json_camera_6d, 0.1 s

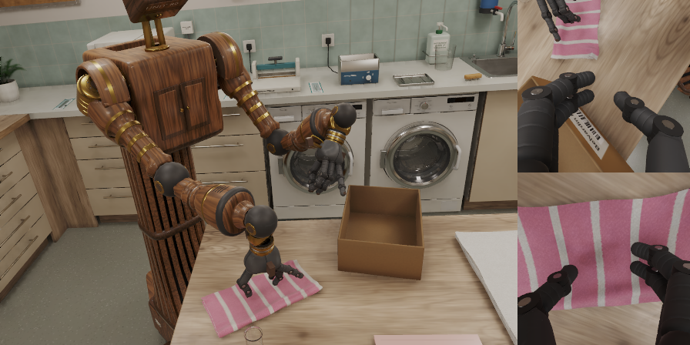R 9 299 1130, 2 80 60, 89 -28 35, 60, tips 0 -40 145, 23 39 147, 0 38 147, -23 103 129. L 172 46 1284, -36 93 -3, -41 -13 90, 22, tips 0 21 145, 23 -19 146, 0 -19 147, -23 -103 129. Camera 827, -9 -88 -47
{"right": {"position": [0.009, 0.299, 1.130], "rotation": [-0.449, -0.530, 0.719, 0.893, -0.281, 0.351], "gripper": 0.060, "thumb": [0.000, -0.040, 0.145], "index": [0.023, 0.039, 0.147], "middle": [0.000, 0.038, 0.147], "ring": [-0.023, 0.103, 0.129]}, "left": {"position": [0.172, 0.046, 1.284], "rotation": [-0.836, -0.338, -0.433, -0.414, -0.131, 0.901], "gripper": 0.022, "thumb": [0.000, 0.021, 0.145], "index": [0.023, -0.019, 0.146], "middle": [0.000, -0.019, 0.147], "ring": [-0.023, -0.103, 0.129]}}

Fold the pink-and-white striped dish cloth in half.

{"right": {"position": [0.011, 0.308, 1.134], "rotation": [-0.449, -0.529, 0.720, 0.893, -0.281, 0.351], "gripper": 0.062, "thumb": [0.000, -0.041, 0.145], "index": [0.023, 0.039, 0.147], "middle": [0.000, 0.039, 0.147], "ring": [-0.023, 0.103, 0.129]}, "left": {"position": [0.172, 0.046, 1.284], "rotation": [-0.836, -0.338, -0.433, -0.414, -0.131, 0.901], "gripper": 0.022, "thumb": [0.000, 0.021, 0.145], "index": [0.023, -0.019, 0.147], "middle": [0.000, -0.019, 0.147], "ring": [-0.023, -0.102, 0.129]}}
